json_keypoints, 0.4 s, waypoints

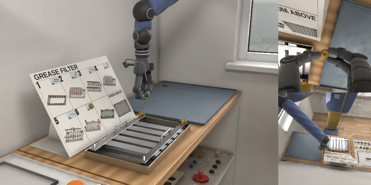R 766 -109 93, 0 0 -100, 24 -97 0, 15, tips 0 -21 159, 15 17 161, -15 17 160. Base. Camera 56 973 488, 54 -80 -28, -83 -56 -1
{"arm": {"points": [765.9, -108.3, 212.8, 762.1, -91.4, 92.7, 770.4, -125.6, 92.8], "thumb": [0.0, -20.8, 159.0], "index": [15.2, 16.8, 160.9], "middle": [-15.2, 17.0, 160.5]}, "base": [0.0, 0.0, 0.000]}

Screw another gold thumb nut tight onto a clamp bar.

{"arm": {"points": [745.5, -0.5, 212.9, 739.2, 7.1, 92.9, 752.1, -8.6, 93.0], "thumb": [0.0, -14.3, 156.1], "index": [15.2, 10.7, 158.3], "middle": [-15.2, 11.9, 158.0]}}
